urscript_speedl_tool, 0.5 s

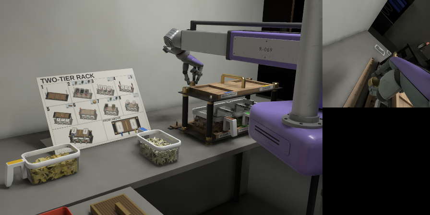R 145 274 1435, 3 100 -3, 85 -1 53, 21, tips 15 29 122, 24 64 123, 6 65 123, -8 28 64, -17 31 56. Base. Camera 1274, 0 27 96, 100 0 0

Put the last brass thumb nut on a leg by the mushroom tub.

speedl(in_tool([-0.012, -0.010, -0.055, -0.02, 0.02, -0.72]), a=5)
rq_move(239)
set_thumb([0.000, 0.000, 0.000])
set_index([0.000, 0.000, 0.000])
set_middle([0.000, 0.000, 0.000])
set_ring([0.000, 0.000, 0.000])
set_little([0.000, 0.000, 0.000])
set_base([0.000, 0.000, 0.000])
